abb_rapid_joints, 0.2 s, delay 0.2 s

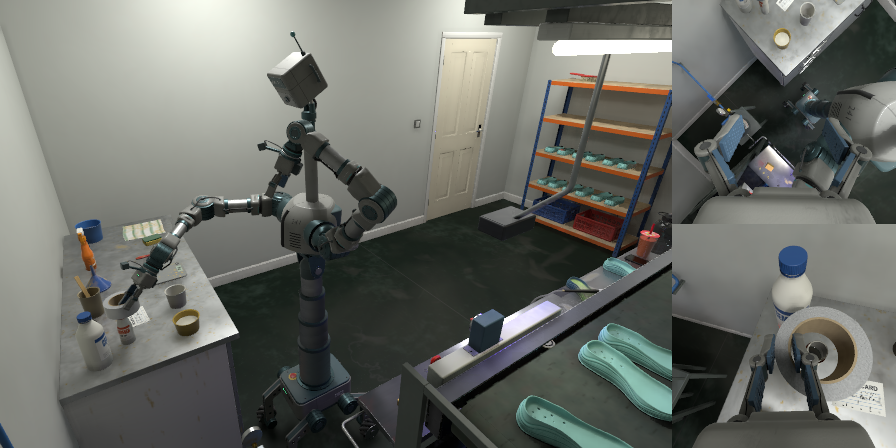R joints 95 24 -105 75 -121 39 54, 735 -76 1103, 73 24 -64, 31 -95 -2, 21. L joints 6 132 60 102 -28 97 10, 232 201 1529, 32 -29 -90, -71 -70 -3, 96. Torso joints 456. Base. Camera 693 1314 1972, -48 -77 -43, -85 53 0
T_ROB_R: MoveAbsJ [95.3,24.2,-105.2,74.9,-120.7,39.1,53.6], vmax, fine, tool0;
T_ROB_R: g_MoveTo 21.4;
T_ROB_L: MoveAbsJ [5.6,131.7,59.8,101.9,-27.6,97.4,9.7], vmax, fine, tool0;
T_ROB_L: g_MoveTo 96.0;
Set_torso [456.0];
Set_base [0.0,0.0,0.0];

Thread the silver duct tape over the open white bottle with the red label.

T_ROB_R: MoveAbsJ [91.2,23.0,-105.3,72.1,-124.8,36.7,55.2], vmax, fine, tool0;
T_ROB_R: g_MoveTo 0.6;
Set_base [0.0,0.1,0.0];
